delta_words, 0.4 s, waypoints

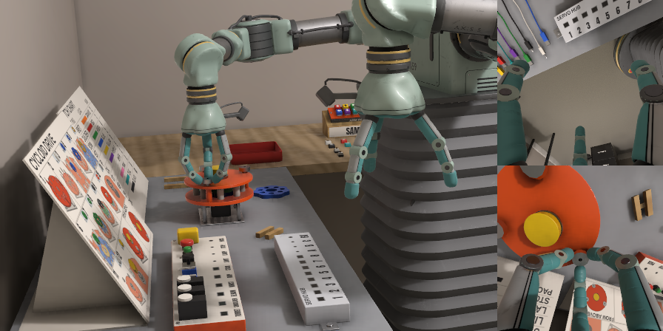R -105 387 1547, 0 100 0, -3 0 -100, 23, tips 0 -19 147, 17 10 147, -17 10 147. L 184 286 1078, 0 100 0, -21 0 98, 142, tips 0 82 147, 71 -41 147, -71 -41 147. Base. Camera 494, -1 23 97, 100 6 0

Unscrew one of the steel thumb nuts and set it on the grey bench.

R right 1 down 4 ccw 27 close 20t500516492i480488488m521488487 L right 0 tipaway 0 B500500500
